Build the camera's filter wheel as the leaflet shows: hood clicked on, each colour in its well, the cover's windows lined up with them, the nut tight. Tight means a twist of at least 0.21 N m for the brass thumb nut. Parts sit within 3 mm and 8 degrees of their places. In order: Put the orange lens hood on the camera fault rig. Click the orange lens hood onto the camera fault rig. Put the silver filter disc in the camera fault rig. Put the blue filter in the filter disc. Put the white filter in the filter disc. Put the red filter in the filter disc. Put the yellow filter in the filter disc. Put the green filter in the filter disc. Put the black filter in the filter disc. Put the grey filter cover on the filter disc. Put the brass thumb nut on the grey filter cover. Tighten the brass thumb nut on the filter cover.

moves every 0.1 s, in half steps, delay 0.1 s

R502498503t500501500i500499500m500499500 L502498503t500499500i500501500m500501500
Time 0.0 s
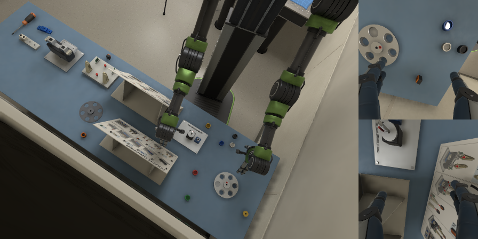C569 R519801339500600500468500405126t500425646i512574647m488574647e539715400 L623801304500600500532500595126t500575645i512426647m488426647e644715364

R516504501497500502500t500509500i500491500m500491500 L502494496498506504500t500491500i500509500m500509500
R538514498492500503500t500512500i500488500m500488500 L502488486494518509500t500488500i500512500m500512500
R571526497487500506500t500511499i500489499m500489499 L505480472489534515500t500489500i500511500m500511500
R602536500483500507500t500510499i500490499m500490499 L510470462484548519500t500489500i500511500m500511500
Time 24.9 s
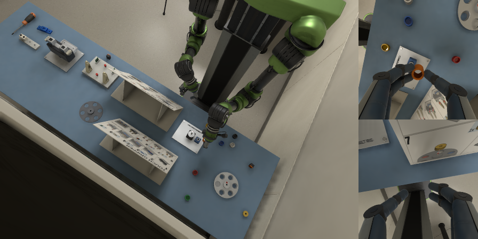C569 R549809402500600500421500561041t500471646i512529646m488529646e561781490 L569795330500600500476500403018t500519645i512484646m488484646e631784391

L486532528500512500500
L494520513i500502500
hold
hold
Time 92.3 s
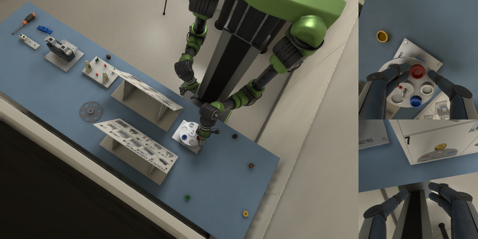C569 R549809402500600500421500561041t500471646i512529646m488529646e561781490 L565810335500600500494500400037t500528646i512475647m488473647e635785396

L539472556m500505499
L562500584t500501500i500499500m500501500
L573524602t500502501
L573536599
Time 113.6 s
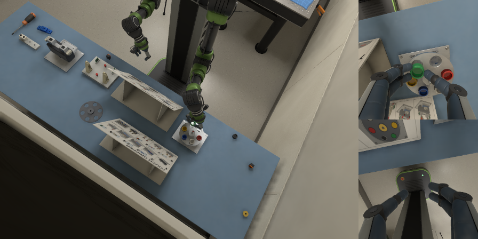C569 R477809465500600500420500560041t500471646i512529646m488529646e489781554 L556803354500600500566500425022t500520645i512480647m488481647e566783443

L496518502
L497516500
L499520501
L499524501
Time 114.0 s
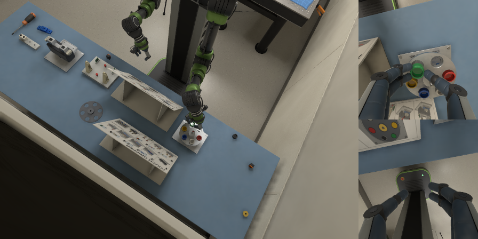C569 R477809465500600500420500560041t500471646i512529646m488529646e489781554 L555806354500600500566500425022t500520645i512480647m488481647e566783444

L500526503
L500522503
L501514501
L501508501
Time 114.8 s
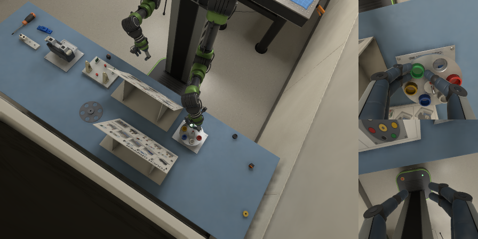C569 R477809465500600500420500560041t500471646i512529646m488529646e489781554 L555811354500600500566500425022t500520645i512480647m488481647e567784446

Lt500499500i500502500m500502500
Lt500501500i500499500m500499500
Lt500502499i500497500m500497500
Lt500503500i500496500m500496500
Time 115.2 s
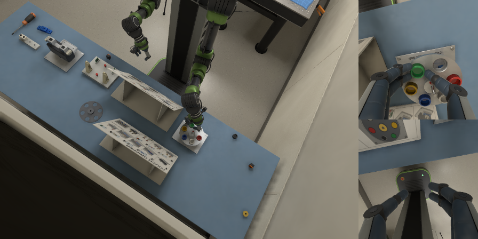C569 R477809465500600500420500560041t500471646i512529646m488529646e489781554 L555811354500600500566500425025t500521646i512479647m488480647e567784446

Lt500503500i500496500m500496500
Lt500503500m500497500
hold
L500496503
L501478501t500501500
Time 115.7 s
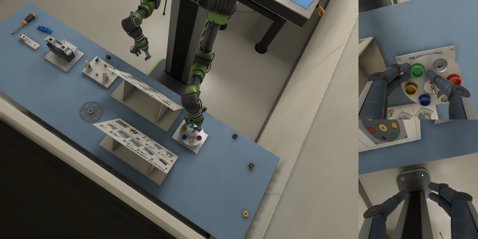C569 R477809465500600500420500560041t500471646i512529646m488529646e489781554 L555811354500600500566500425032t500525646i512475647m488476647e567784446

L507458501
L541454496500498500500
L579466490500496500500
L610486485500494500500
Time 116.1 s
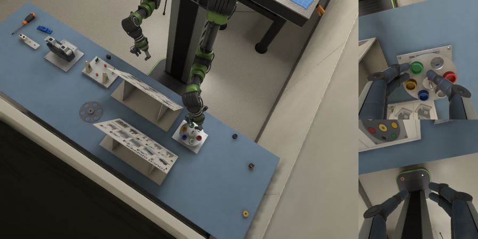C569 R477809465500600500420500560041t500471646i512529646m488529646e489781554 L556806354500600500566500425033t500526645i512475647m488476647e567783444

L624502481500494500500
L629512481500492500500
L631516482
L629518484499492499500
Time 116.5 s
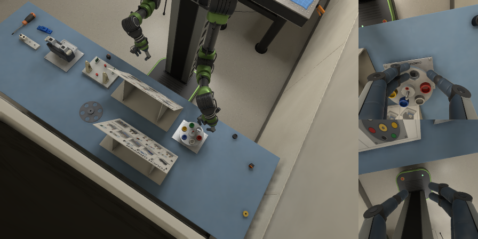C569 R477809465500600500420500560041t500471646i512529646m488529646e489781554 L575805351500600500568500427034t500526645i512475647m488476647e570783443

L629518484499492499500
L629518484499492499500
L629518484499494499500
L628518482499494499500
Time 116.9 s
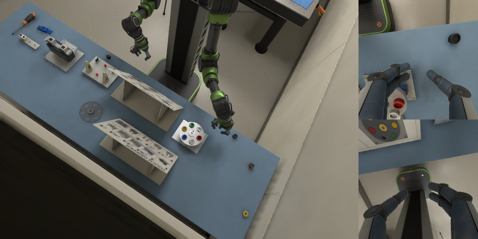C569 R477809465500600500420500560041t500471646i512529646m488529646e489781554 L596809348499600500572501430034t500526645i512475647m488476647e575782441

L622518483499494499500
L610520485499494499500
L593520489499494499500
L565520493
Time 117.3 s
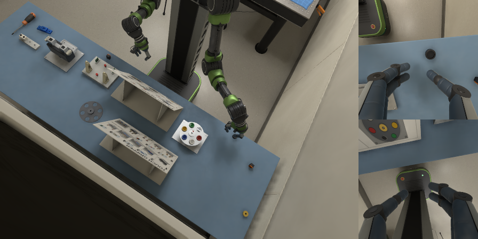C569 R477809465500600500420500560041t500471646i512529646m488529646e489781554 L616812344499600500574500433034t500526645i512475647m488476647e581781436

L540518498
L518514500
hold
hold
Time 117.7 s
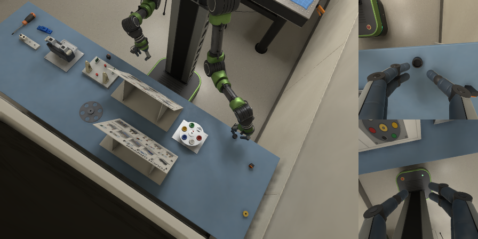C569 R477809465500600500420500560041t500471646i512529646m488529646e489781554 L625815343500600500575500434034t500526645i512475647m488476647e584780434

hold
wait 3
L498512506t500504500i500496500m500496500
L496526507503500500500
L496532507i500497500
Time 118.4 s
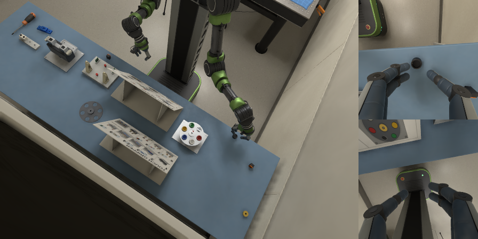C569 R477809465500600500420500560041t500471646i512529646m488529646e489781554 L625816343500600499575500434034t500526645i512475647m488475647e584780435

L498530506
L499528504
L499530504
L500528503
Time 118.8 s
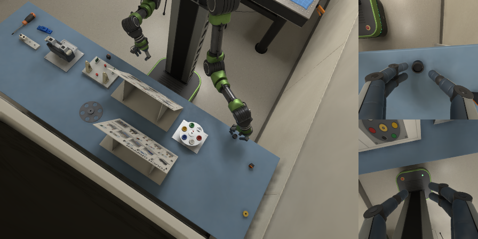C569 R477809465500600500420500560041t500471646i512529646m488529646e489781554 L625822344500600501575501434041t500530645i512471647m488472647e583780436

L500524503
L500514503
L500508503
hold
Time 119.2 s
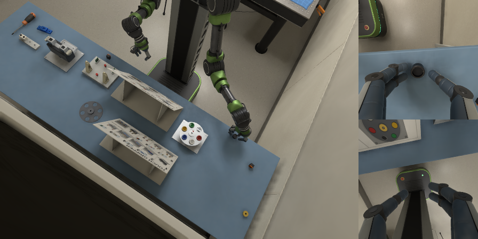C569 R477809465500600500420500560041t500471646i512529646m488529646e489781554 L625826344500600501575501434041t500530645i512471647m488472647e583781436

hold
hold
Lt500496500i500505500m500505500
Lt500495500i500506500m500506500
Lt500495500i500506500m500506500
